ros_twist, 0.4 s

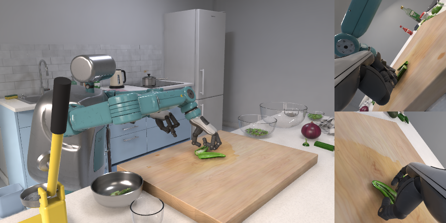R 628 -211 49, -11 6 -99, 90 -42 -12, 21, tips 17 22 107, 17 72 107, 7 44 74. L 510 -159 95, 54 -19 -82, -56 65 -52, 0, tips 21 -44 80, 17 -47 124, 6 -44 74. Camera 504 -1213 431, -2 97 -22, 100 2 -1

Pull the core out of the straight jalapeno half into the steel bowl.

right_twist: {linear: {x: -0.002, y: -0.001, z: -0.016}, angular: {x: -0.02, y: 0.02, z: 0.01}}
right_gripper: {position: 0.013}
right_thumb: {thumb_x: 0.000, thumb_y: 0.014, thumb_z: -0.001}
right_index: {index_x: 0.001, index_y: -0.016, index_z: 0.000}
right_middle: {middle_x: 0.000, middle_y: 0.000, middle_z: 0.000}
left_twist: {linear: {x: 0.108, y: -0.165, z: -0.043}, angular: {x: 0.06, y: -0.02, z: -0.06}}
left_gripper: {position: 0.000}
left_thumb: {thumb_x: 0.000, thumb_y: 0.000, thumb_z: 0.000}
left_index: {index_x: 0.000, index_y: 0.000, index_z: 0.000}
left_middle: {middle_x: 0.000, middle_y: 0.000, middle_z: 0.000}
